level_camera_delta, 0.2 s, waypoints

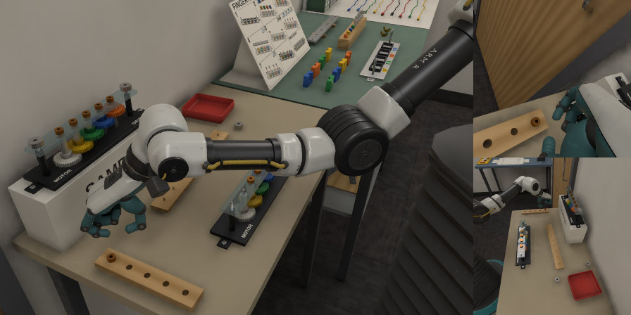R -211 539 500, 1 100 0, -98 1 -21, 14, tips 17 27 106, 18 67 108, 6 43 74, -10 40 66, -21 39 59. Base. Camera 608, 0 59 81, 100 0 0

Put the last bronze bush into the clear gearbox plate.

R481523487500500501499t500500500i500500500m500500500r500500500l500500500 B500500500
